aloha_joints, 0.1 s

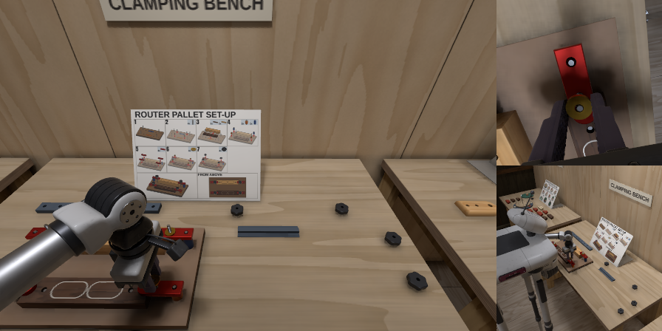R joints -104 98 82 134 79 90 60, 515 199 95, 1 0 -100, -100 1 -1, 25. Torso joints 554. Base. Head 0 37. Camera 257 0 580, 80 0 -60, 0 -100 0
[-1.821, 1.716, 1.429, 2.347, 1.373, 1.563, 1.046, 0.23, 0.554, 0.000, 0.000, 0.000, 0.000, 0.640]

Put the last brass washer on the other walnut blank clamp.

[-1.820, 1.711, 1.442, 2.349, 1.386, 1.558, 1.044, 0.00, 0.554, 0.000, 0.000, 0.000, -0.002, 0.640]
